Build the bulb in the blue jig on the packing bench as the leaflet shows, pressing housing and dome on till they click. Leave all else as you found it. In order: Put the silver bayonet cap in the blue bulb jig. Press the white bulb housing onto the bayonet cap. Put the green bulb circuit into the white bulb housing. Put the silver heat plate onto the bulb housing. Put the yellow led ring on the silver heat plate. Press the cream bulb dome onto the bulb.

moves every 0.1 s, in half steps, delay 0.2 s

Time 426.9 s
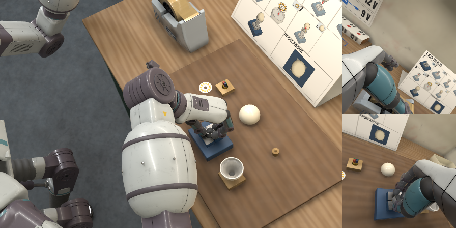C557 R492723374500600500600500501011t522540652i534573654m509570654e466690260 L461684489575540447446490417119t521513652i530370654m506370654e344758505

Rt501500500i500499500m500499500
Rt500499500i500501500m500501500
hold
Rt500500499i500501500m500502500
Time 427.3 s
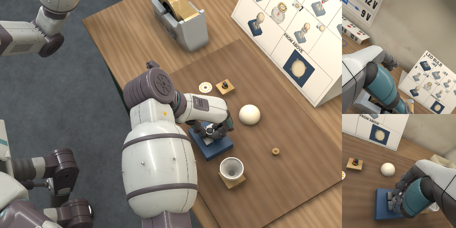C557 R492723374500600500600500501013t522538653i534574654m509571654e466690260 L461684489575540447446490417119t521513652i530370654m506370654e344758505

Ri500501500
Rt500496500i500505500m500506500
Rt499493501i499509500m500512500
Rm500510500
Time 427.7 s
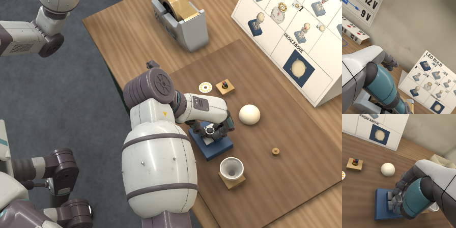C557 R492723374500600500600500501018t522537652i534576654m509574654e466690260 L461684489575540447446490417119t521513652i530370654m506370654e344758505

Rt500498501i500503500m500505501
Rt500501500
Rm500499500
Rt500501500
hold
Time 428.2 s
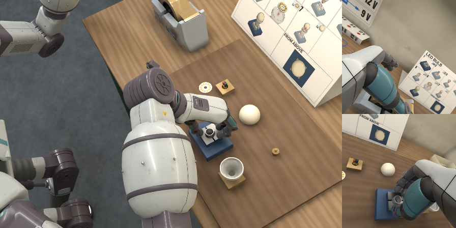C557 R492723374500600500600500501030t521533653i534583654m509583654e466690260 L461684489575540447446490417119t521513652i530370654m506370654e344758505

hold
R501484499t500496500i500504500m500504500
R501468493500496500500t500492500i500508500m500508500
R511464470500488500500t500490500i500510500m500510500
R525468442500478500500t500489500i500511500m500511500e447460422
R535472416500474500500t500489500i500511500m500511500e421452399
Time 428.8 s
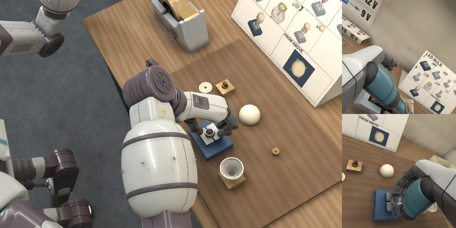C557 R492719373500600500600500504040t521528653i534588654m509588654e464688256 L461684490575540447446490417119t521513652i530370654m506370654e344758505

R536476406501474501500t500489500i500511500m500511500e407454394
R534486415503476500500t500491500i500508500m500509500
R531494431501476499500i500505500m500505500
R523502451500478500500
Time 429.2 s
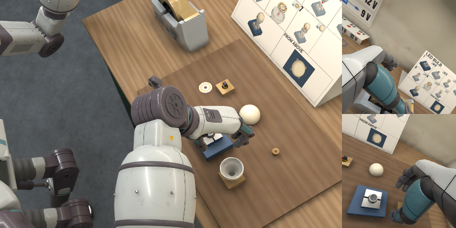C557 R499714356500600500598500522068t521514653i534602655m509602654e447679236 L461684489575540447446490417119t521513652i530370654m506370654e344758505

R515506468501484501500
R508506485503492500500
hold
R500500500500500500500
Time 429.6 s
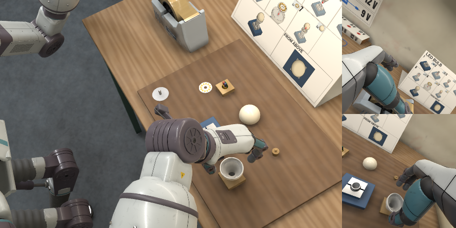C557 R504714346500600500593500535075t521511653i534606655m509606654e438676229 L461684489575540447446490417119t521513652i530370654m506370654e344758505

hold
R500502500t500502500i500498500m500498500
R500510500t500504500m500499500
R500518500t501509500i500496500m500497500
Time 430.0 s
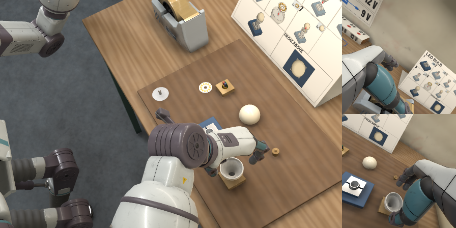C557 R504714346500600500593500536075t521511653i534605655m509605654e438676229 L461684489575540447446490417119t521513652i530370654m506370654e344758505

R500526500t500502500i500499500m500499500
R499530499t500498500
R499522499
R500512500
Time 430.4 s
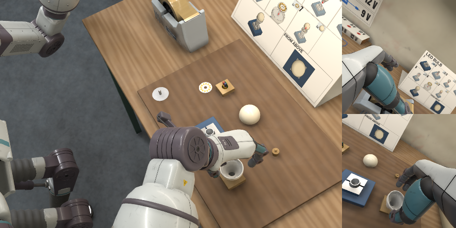C557 R504719346500600500593500536066t522516653i534603655m509603654e438676229 L461684489575540447446490417119t521513652i530370654m506370654e344758505

R500506500
hold
hold
hold
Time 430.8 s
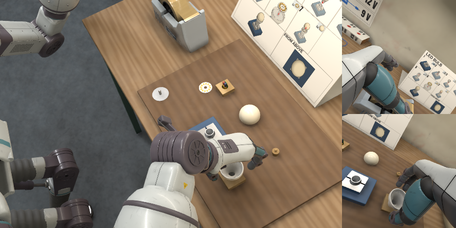C557 R504721346500600500593500536070t521513653i534603655m509603654e437677229 L461684489575540447446490417119t521513652i530370654m506370654e344758505

Rt500503500i500496500m500497500
Rt500505500i500495500m500495500
Ri500495500m500495500
Rt500504500i500495500m500495500
Rt500504500i500495500m500495500
Rt500504500i500495500m500495500
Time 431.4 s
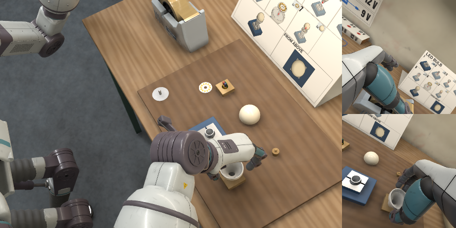C557 R504721346500600500593500536060t521517653i534598655m509598654e437677229 L461684489575540447446490417119t521513652i530370654m506370654e344758505

Rt500504500i500495500m500495500
Rt500504500i500495500m500495500
Rt500499500i499500500m500495500
Rt500506499i500498499m500498499
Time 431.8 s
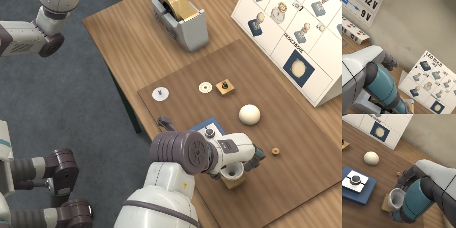C557 R504721346500600500593500536051t521521653i534592655m509592655e437677229 L461684489575540447446490417119t521513652i530370654m506370654e344758505

Rt501518497i499493499m500494498
Rt502529494i499487498m500489497
R500494500t502529493i499486497m500487496
R500480500t502529493i499483496m499485495
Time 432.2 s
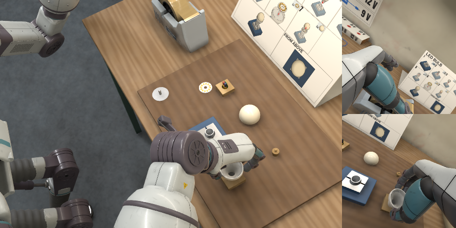C557 R504721346500600500593500536048t521523653i534591654m509591654e437677229 L461684489575540447446490417119t521513652i530370654m506370654e344758505

R496470510500496500500m499484495
R489464527500490500500i498484497
R481464548500484500500t503529493m500485496
R474466568500482500500e549506539
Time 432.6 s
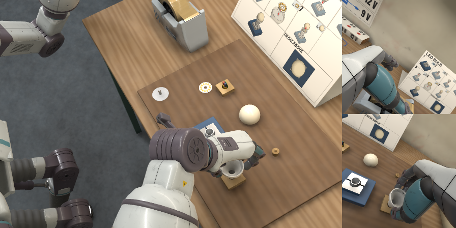C557 R503717348500600500593500538047t521524653i535590654m509591654e439677230 L461684489575540447446490417119t521513652i530370654m506370654e344758505

R468470577500482500500
R464474578500482500500
R468482571500480500500
R475488558500480500500
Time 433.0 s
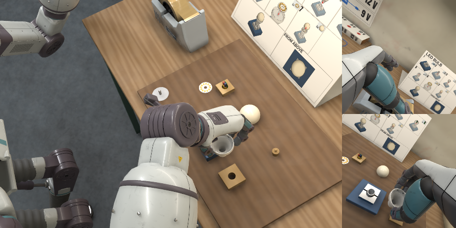C557 R497710362500600500587500549047t521524653i534590655m509591654e450679239 L461684489575540447446490416119t521513652i530370654m506370654e344758505

R484494542500484500500
R490502526500486500500
R495506514
R499504504501496501500
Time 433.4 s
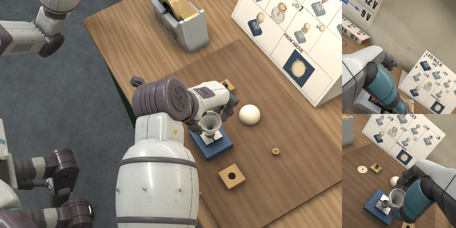C557 R492708373501600500580500560047t521524653i534590655m509591654e457681246 L461684489575540447446490416119t521513652i530370654m506370654e344758505

hold
Rt504530493
hold
hold
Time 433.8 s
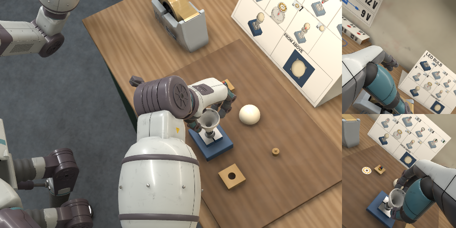C557 R492708374500600500578500563047t521524653i534590655m509591654e457682246 L461684489575540447446490417119t521513652i530370654m506370654e344758505

R499502499
R499506499
R500510497
R501512499
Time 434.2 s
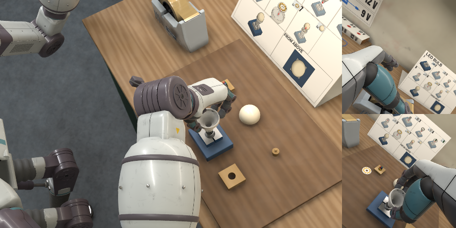C557 R492709374500600500578500563047t522523653i534590655m509590654e456682246 L461684489575540447446490417119t521513652i530370654m506370654e344758505

R500512500
R500510500
R500510500
R500510500
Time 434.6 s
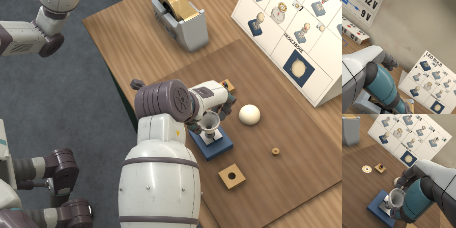C557 R492711374500600500578500563047t522523653i534590655m509590654e456682245 L461684489575540447446490417119t521513652i530370654m506370654e344758505

R500512500
R500508500
R500506500
R500500500
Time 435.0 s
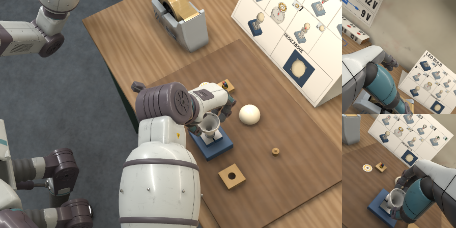C557 R492713374500600500578500563047t522524653i534590655m509590654e455683245 L461684489575540447446490417119t521513652i530370654m506370654e344758505

hold
hold
hold
hold
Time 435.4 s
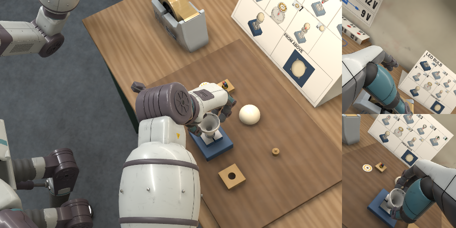C557 R492713374500600500578500563047t522524653i534590655m509590654e455683245 L461684489575540447446490417119t521513652i530370654m506370654e344758505

hold
Rt502517497i499491498m500492498
Rt500502500i500499500m500499500
Rt500499500i500501500m500501500
hold
Rt500500499i500501500m500501500
Ri500501500m500501500
Rt500496500i500504500m500504500
Rt500493501i499509500m500509500
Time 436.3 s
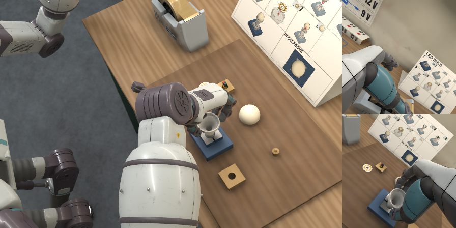C557 R492713374500600500578500563051t522521653i535592655m509592655e455683245 L461684489575540447446490417119t521513652i530370654m506370654e344758505

Ri499507500
Rt500498500m500504500
hold
Rm500499500
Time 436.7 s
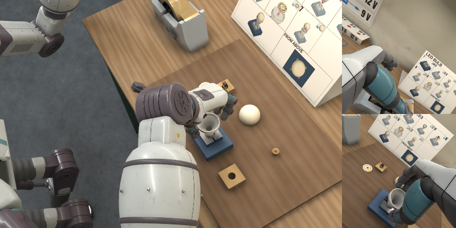C557 R492713374500600500578500563066t521515654i534600655m509601655e455683245 L461684489575540447446490417119t521513652i530370654m506370654e344758505

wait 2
R500488500
R499476501
R503464508500506500500
R505458518500512500500
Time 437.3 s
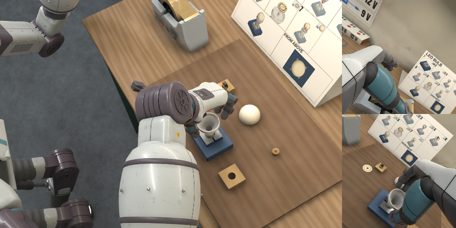C557 R492710374500600500578500563064t522516653i534601655m509600655e456682246 L461684489575540447446490417119t521513652i530370654m506370654e344758505

R512462535500518500500
R517470547499522499500
R517480547497520500500
R513484539499516499500
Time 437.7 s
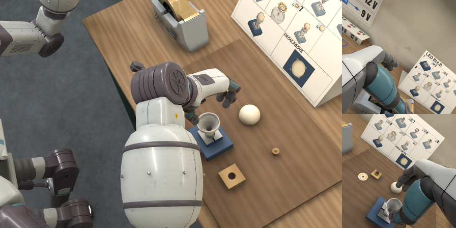C557 R494703380500600501585500553064t522516653i534601655m509600655e464682256 L461684489575540447446490416119t521513652i530370654m506370654e344758505

R507492522
R502496507500502500500
hold
hold
